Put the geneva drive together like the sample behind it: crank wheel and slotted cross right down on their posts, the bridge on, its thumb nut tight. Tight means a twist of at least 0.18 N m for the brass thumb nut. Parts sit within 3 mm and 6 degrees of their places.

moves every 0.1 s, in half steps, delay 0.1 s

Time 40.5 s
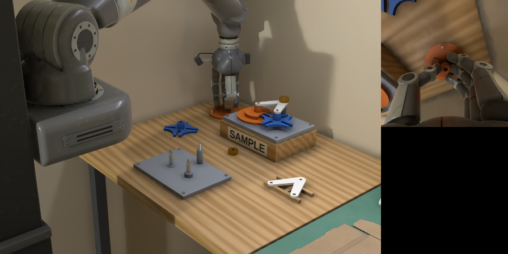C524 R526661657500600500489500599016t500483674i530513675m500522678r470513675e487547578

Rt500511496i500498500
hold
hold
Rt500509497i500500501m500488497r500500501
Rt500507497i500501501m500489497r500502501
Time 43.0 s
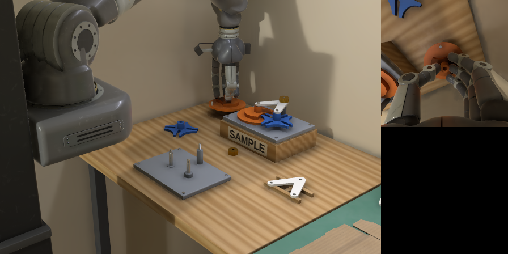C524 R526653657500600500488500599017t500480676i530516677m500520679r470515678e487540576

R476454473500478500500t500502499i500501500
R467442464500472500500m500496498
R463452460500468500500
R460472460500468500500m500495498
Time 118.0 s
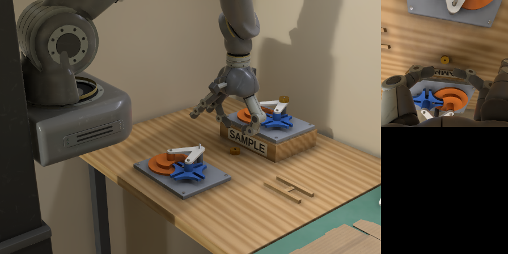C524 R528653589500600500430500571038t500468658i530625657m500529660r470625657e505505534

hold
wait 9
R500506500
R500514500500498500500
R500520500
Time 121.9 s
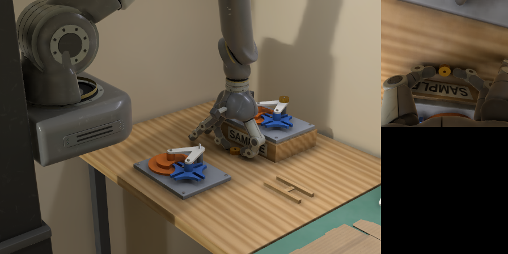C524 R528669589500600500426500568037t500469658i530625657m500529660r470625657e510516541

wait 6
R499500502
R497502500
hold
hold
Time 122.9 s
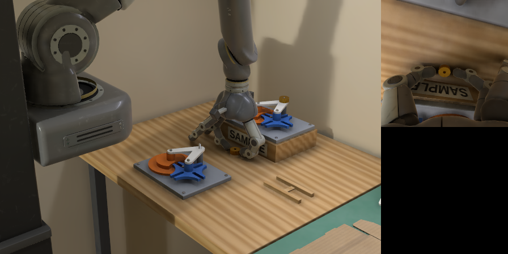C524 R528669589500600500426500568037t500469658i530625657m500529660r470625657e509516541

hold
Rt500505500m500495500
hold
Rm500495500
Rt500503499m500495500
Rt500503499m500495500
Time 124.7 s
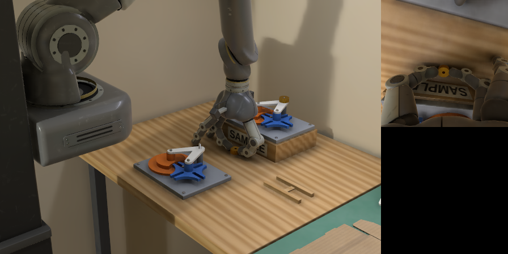C524 R528669589499600501426499568022t500475658i530612666m500520660r470612667e510516540

hold
Ri500492505r500492505
hold
hold
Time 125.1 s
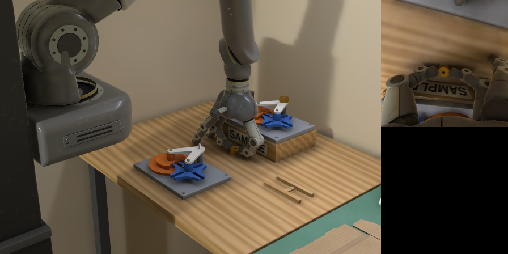C524 R527669590499600502426498567022t500475658i530609668m500520660r470609669e510516540

Ri500492505r500492505
hold
R502502497
R502500497495500496500
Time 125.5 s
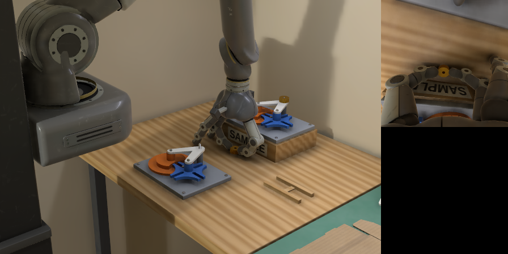C524 R527669590498600502426497567022t500475658i530608669m500520660r470607670e511516539

R501498498
R501496498
R501494498
R501492498i500495502r500496502
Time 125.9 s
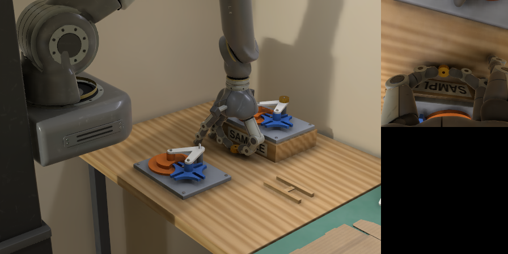C524 R528668589499600501426498568022t500475658i530604672m500520660r470604672e510515539

R500494500
R499496502
hold
hold
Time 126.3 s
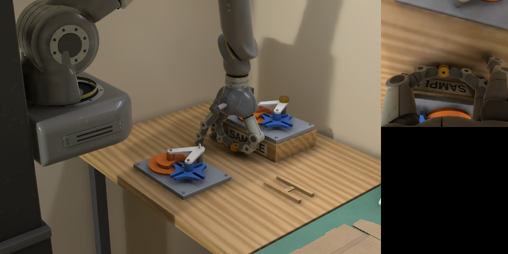C524 R528666589500600500426500567022t500475658i530599674m500520660r470601674e509514540

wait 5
Ri500502499r500504498
Ri500504498
Rr500504498
Ri500504498r500504498
Ri500504498r500504498
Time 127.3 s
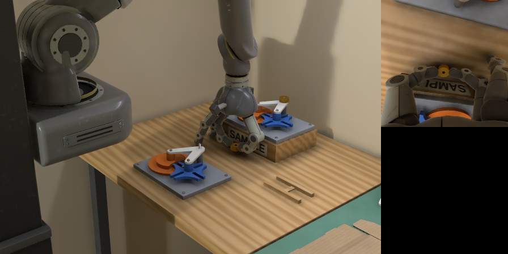C524 R528666589500600500426500567022t500475658i530603672m500520660r470604672e509514540

Ri500504498r500504498
Ri500504498r500504497
Ri500504498r500504497
hold
hold
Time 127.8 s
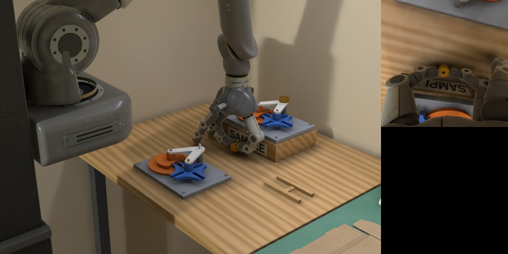C524 R528666589500600500426500567022t500475658i530609669m500520660r470611668e509514540

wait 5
R500494500
R501486498e503494487
R501480498
R500476497
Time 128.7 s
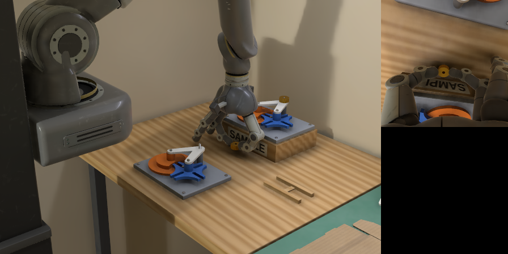C524 R528665589500600500426500568022t500475658i530610668m500520660r470612667e509512538

R498474499
R498474499
R498474499
R498474499
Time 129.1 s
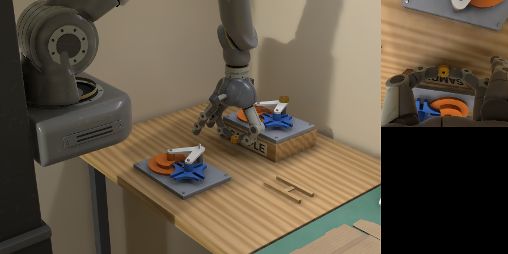C524 R527659589500600500426500568022t500475658i530610668m500520660r470612667e507508536

R498474499
R500474500
R498476496500494500500
R493480492499488502500
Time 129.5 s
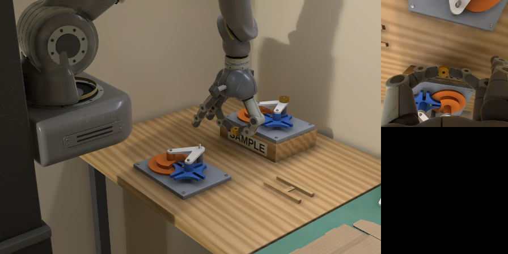C524 R527654589500600500426500567022t500475658i530610668m500520660r470612667e505505534

R490484490499478502500
R484490488500468500500
R484492485500466500500
R481492485500466500500
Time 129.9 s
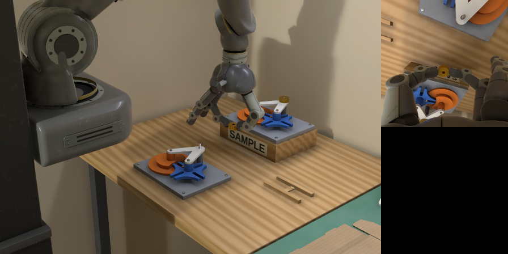C524 R525650587500600500416500554022t500475658i530610668m500520660r470612667e505502530

R483492486500466500500
R483492486500466500500
R484492485500466500500
R484492485499466502500
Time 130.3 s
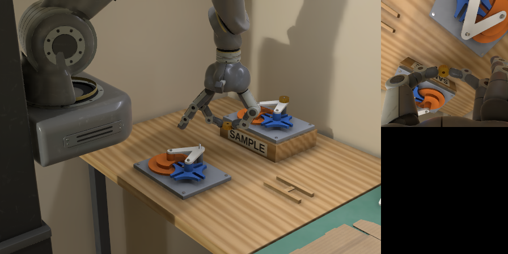C524 R521648583500600500404500529022t500475658i530610668m500520660r470612667e504500527

R484492488500466500500
R484494485500466500500
R486496486500466500500
R487498487500466500500
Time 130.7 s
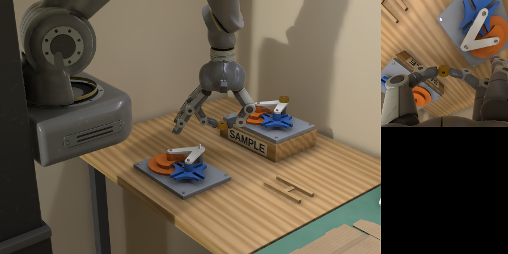C524 R517647579500600500400500499022t500475658i530610668m500520660r470612667e504498522

R489498491502466501500
R487498490502466501500
R486500489500466500500
R487498490500466500500
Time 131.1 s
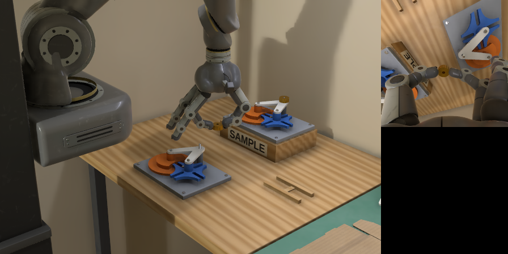C524 R514646577500600501404500472022t500475658i530610668m500520660r470612667e504497520

R487498490500466500500
R489498488503466500500
R487498490503466500500
R489498491500466500500
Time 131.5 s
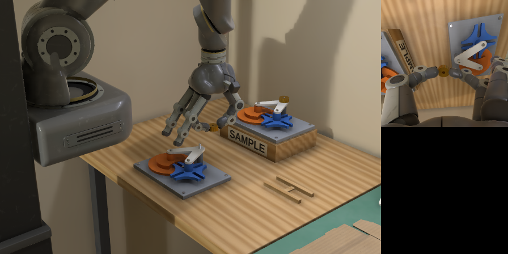C524 R512646575500600502415501448022t500475658i530610668m500520660r470612667e504496517

R489500491500466500500
R487500490500466500500
R487500490502466501500
R489500491502466501500
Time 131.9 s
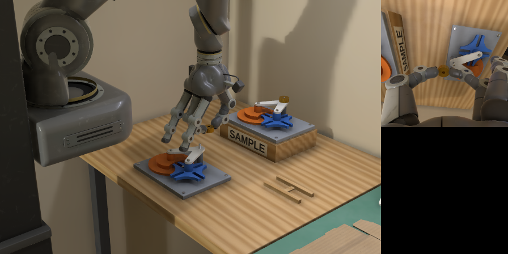C524 R509646573500600502430501429022t500475658i530610668m500520660r470612667e505496515

R489500488500466500500
R489500488501466498500
R487498490503466500500
R489498488502468501500
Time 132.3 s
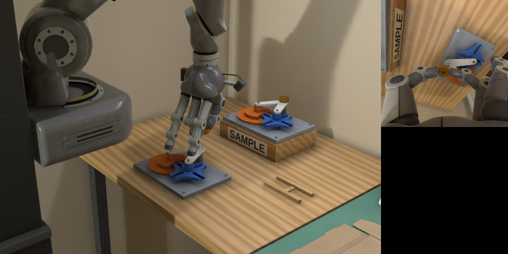C524 R507646571499600503452502413022t500475658i530610668m500520660r470612667e506496512

R492500491500474500500
R494500495500482500500
R495500496500490500500
hold
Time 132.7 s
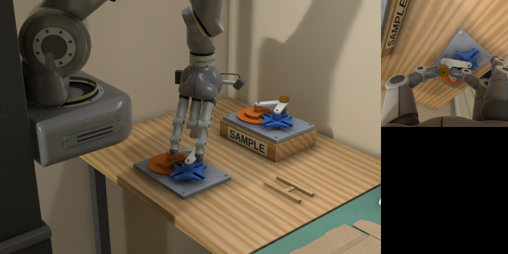C524 R505646569499600503470503405022t500475658i530610668m500520660r470612667e506496510

hold
hold
hold
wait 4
R500502500
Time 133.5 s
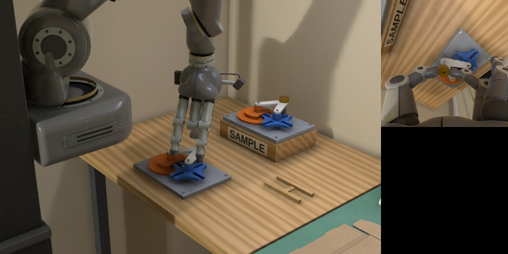C524 R505646569498600503472503404022t500475658i530610668m500520660r470612667e506496510

R499504502
R499508502
R500512500
R500514500
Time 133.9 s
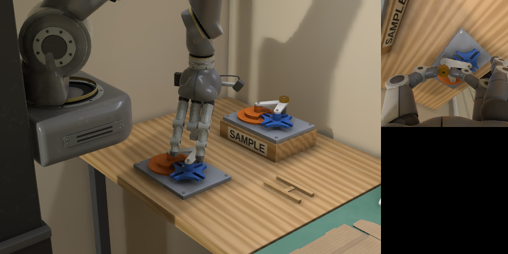C524 R505648569498600503472503404022t500475658i530610668m500520660r470612667e507497511

R499514502
R500514500
R500514500
R500510500
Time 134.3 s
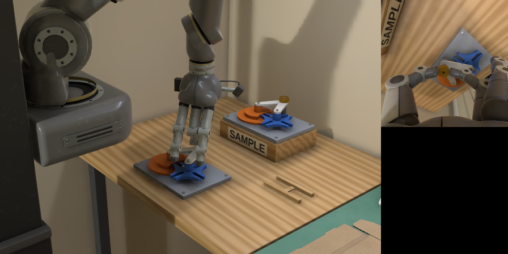C524 R505651569498600503472503404022t500475658i530610668m500520660r470612667e508499513

R500506500
R500504500
hold
hold
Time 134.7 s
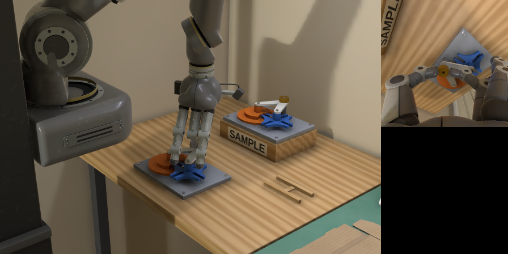C524 R505652569498600503472503404022t500475658i530610668m500520660r470612667e509500514

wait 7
R500500497
hold
R500500500
R500502500
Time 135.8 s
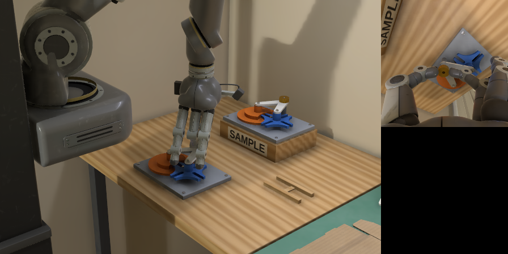C524 R505652569498600503472503404022t500475658i530610668m500520660r470612667e509500514

hold
R500502500
hold
hold
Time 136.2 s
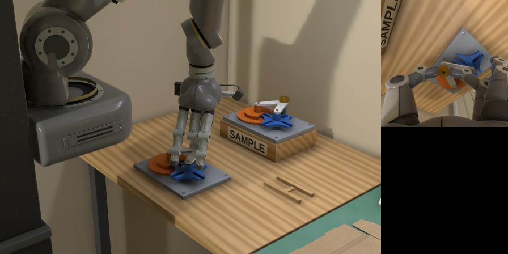C524 R505653569498600503472503404022t500475658i530610668m500520660r470612667e509500515

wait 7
R500502500
hold
R500502500
R500502500
R500502500
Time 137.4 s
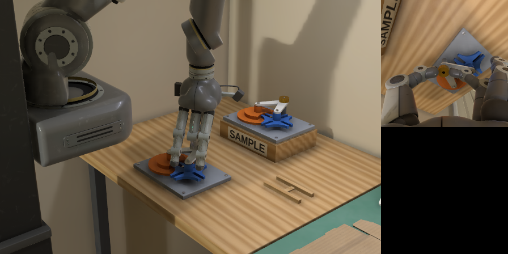C524 R505654569498600503472503404022t500475658i530610668m500520660r470612667e509500515

hold
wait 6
R500502500
hold
R500502500
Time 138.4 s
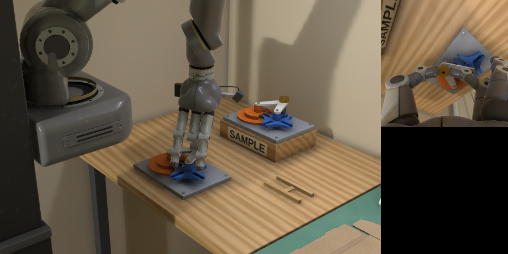C524 R505654569498600503472503404022t500475658i530610668m500520660r470612667e509501515

hold
R500502500
R500504500
hold
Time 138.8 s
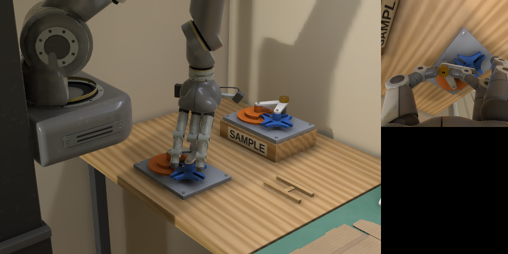C524 R505654569498600503472503404022t500475658i530610668m500520660r470612667e509501516

hold
hold
hold
hold
hold
hold
hold
R500500500
R500502500
hold
R500502500
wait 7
R500502500500508500500
